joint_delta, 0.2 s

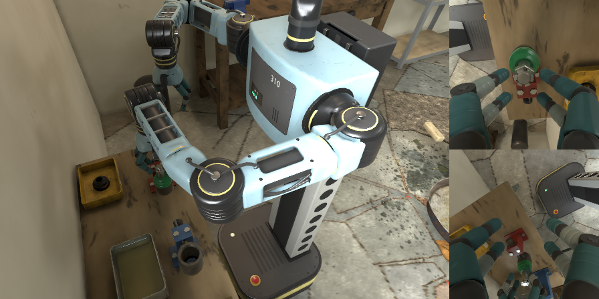R joints 88 78 -76 143 -81 97 95, 309 -239 226, 0 1 -100, -87 50 1, 56, tips 19 -36 131, 19 36 131, -19 37 131, -19 -36 131. L joints 82 3 -86 87 -99 94 77, 409 -76 154, 0 1 -100, 99 -11 0, 37, tips 19 27 131, 19 -27 131, -19 -26 131, -19 26 131. Torso joints 731. Base. Camera 457 494 778, -28 -63 -72, -91 41 0

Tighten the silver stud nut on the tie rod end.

R500500500500500500500501t500500500i500500500m500500500r500500500 L491499513482488508815499t500501500i500500500m500500500r500500500
